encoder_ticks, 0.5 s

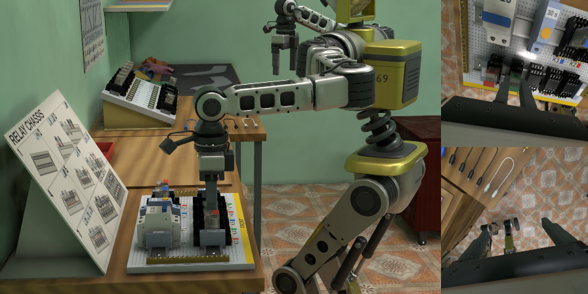R joints 82 56 -60 115 -84 113 -121, 384 -243 203, 0 0 -100, 0 -100 0, 110. L joints 92 134 -96 92 -92 86 -5, 59 658 74, 0 0 -100, 61 -79 0, 20. Torso joints 358. Base. Camera -574 1546 515, 54 -79 -28, -83 -56 -1
2981,2682,1368,3354,1093,3336,673,110,3100,3569,959,3089,1003,3029,1996,20,358,0,0,2048

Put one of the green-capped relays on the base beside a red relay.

2981,2682,1368,3354,1093,3337,673,110,3097,3571,961,3090,1006,3030,1995,35,358,0,0,2048
